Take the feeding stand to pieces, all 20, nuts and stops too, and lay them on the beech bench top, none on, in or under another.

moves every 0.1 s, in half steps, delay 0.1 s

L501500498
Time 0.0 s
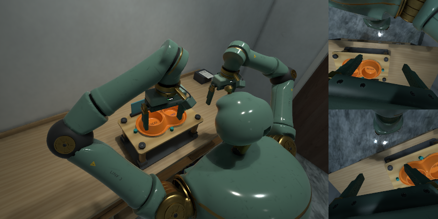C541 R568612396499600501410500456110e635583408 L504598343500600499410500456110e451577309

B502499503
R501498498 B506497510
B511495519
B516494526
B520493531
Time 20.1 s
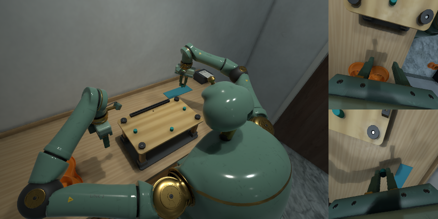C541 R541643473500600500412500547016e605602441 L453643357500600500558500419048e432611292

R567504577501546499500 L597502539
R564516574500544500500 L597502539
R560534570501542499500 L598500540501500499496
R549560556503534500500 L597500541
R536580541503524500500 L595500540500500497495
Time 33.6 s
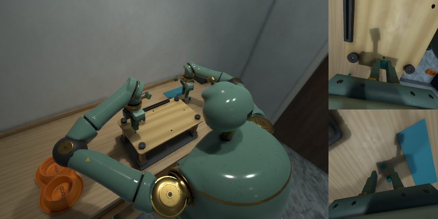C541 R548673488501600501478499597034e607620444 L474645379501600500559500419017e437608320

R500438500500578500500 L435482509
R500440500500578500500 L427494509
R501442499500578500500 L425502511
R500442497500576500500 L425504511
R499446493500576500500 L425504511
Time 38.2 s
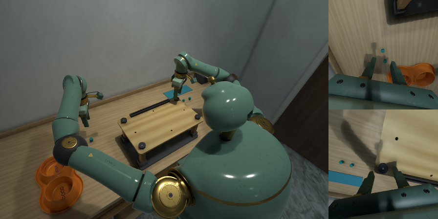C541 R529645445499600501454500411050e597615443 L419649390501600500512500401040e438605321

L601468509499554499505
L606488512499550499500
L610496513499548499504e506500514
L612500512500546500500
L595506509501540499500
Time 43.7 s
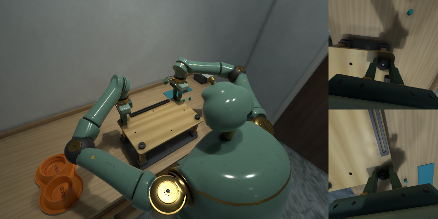C541 R528653445501600501428500570030e601600440 L459653396499600500435500576030e438619329

R500500500500390500500 L501498499500390500500e500500500
R500500500500390500500 L501498499500390500500
R500500500500396500500 L501498499500396500500
R501500499500436500500 L500498500500436500500
R501500499500478500500 L500498500500478500500
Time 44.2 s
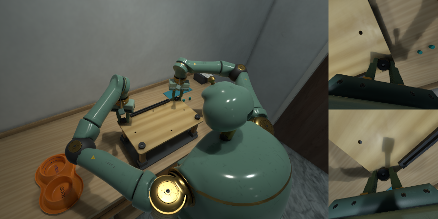C541 R529653445500600501402500480030e601598439 L458653395500600500401500489030e438622329

hold
hold
R500500500500546500515 L501500499500548500515
R500500500500594500512 L501500499500594500512
R500500500500610500500 L500498500500608500500
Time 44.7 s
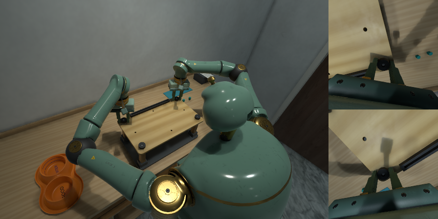C541 R528653445500600501400500499043e601599440 L458654395500600499400500509045e438620329

R501498499500610500500 L500498500500608500500
R501498499500610500500 L501498499500610500500
R501498499500610500500 L501498499500610500500
R501498499500610500500 L501498499503610500500
R500498497500610500500 L500500500503610500500
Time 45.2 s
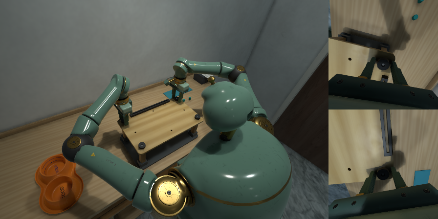C541 R528653445501600500449500586042e601601441 L459653396500600499457500590042e438613327

R500500497500610500500 L499500499500610500500
R500500500501608499500 L500498500500608500500
R500500500501610499500e500522506 L501498499500610500500
R501498499500610500500 L501498499501610501500
R501498499500610500500 L501498499501610501500
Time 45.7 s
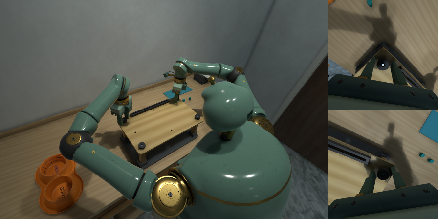C541 R528653446501600499549500587042e601606442 L460654396500600500557500582042e439608326

R501498499500610500500 L501498499500610500500
R501500499500610500500 L501498499500610500500
R500500500501610499500 L500500500501610499500
R500500500501610499500 L500498500501610499500
R500498497500610500500 L500498497500610500500
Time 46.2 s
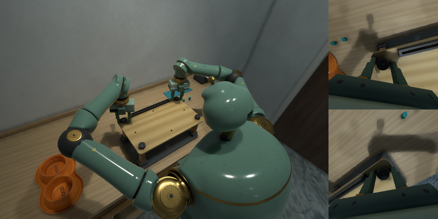C541 R529653446500600498600500502042e600610443 L460654395501600501600500492042e440604325

R501498499500610500500 L501498499500610500500
R503500500500610500500 L501498499500610500500
R501500499500610500500 L500500500500610500500
R500500500500610500500 L500498500500610500500
R500500500500610500500 L501498499500610500500
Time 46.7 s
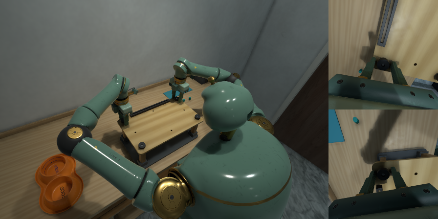C541 R529653445499600499552500414042e599615444 L459654394501600500544500410042e441600325

R501498499500610500500 L501498499501610499500
R500498497499610499500 L501500499501610499500
R500498497499602499500 L499500499500602500500
R500500500501562499500 L500498497500564500500
R500500500501514499460 L501498499500514500460
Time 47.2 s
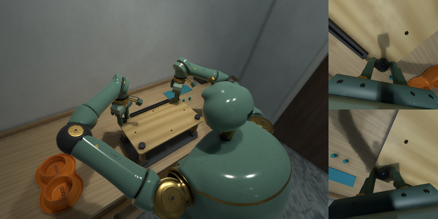C541 R529653445499600500458499409042e598619444 L458654394501600499450500413042e441598324

R500498497500456500460 L500498500500456500460
R501498499499412501466 L500498500500412500470
R501498499499392501500 L500498500500392500500
R501498499500390500500 L501498499500390500500
R501498499500390500500 L501498499500390503500
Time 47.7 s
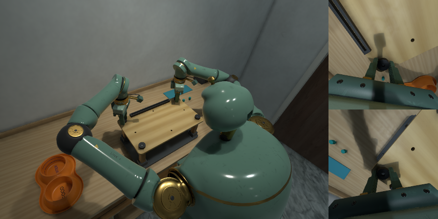C541 R529653445499600499518500402031e599615443 L459653394502600500509500400030e441600325

R501498499500390500500 L501498499499390501500
R501498499500390500500 L500498500500390500500
R501498499500390500500 L501498499500388500500
R501498499500390500500 L501498499499388501500
R500498500500390500500 L501498499500390500500e496518504
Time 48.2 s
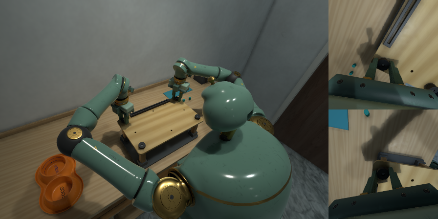C541 R529653445500600499594500466031e600610443 L460653395501600501591500458030e440603325

R500498500500390500500 L501498499500390500500
R500498500500390500500 L501498499499390499500
R501498499500390500500 L501498499499390499500
R501498499501390501500 L501498499499390499500
R500498500501390501500 L501498499499390499500
